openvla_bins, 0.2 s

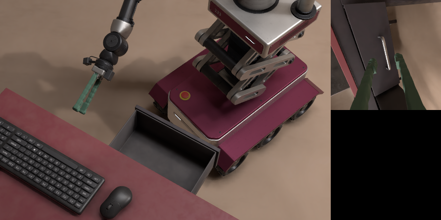R -302 -7 1852, -48 88 -4, 21 16 97, 43. Camera 2198, 2 -51 -86

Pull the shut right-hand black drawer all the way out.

123 140 127 128 128 128 97
